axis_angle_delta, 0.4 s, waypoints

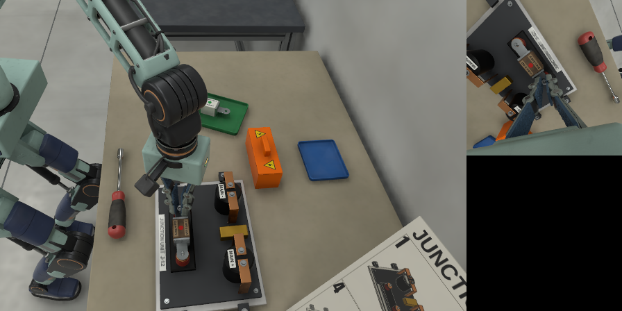R 506 -257 69, 0 0 -100, -98 21 0, 9. Camera 555 -620 674, 7 63 -77, 100 0 9

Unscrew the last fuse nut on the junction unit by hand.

position: 0.0 0.0 0.0; rotation: 0.00 0.00 1.00 49.5; gripper: 0.0
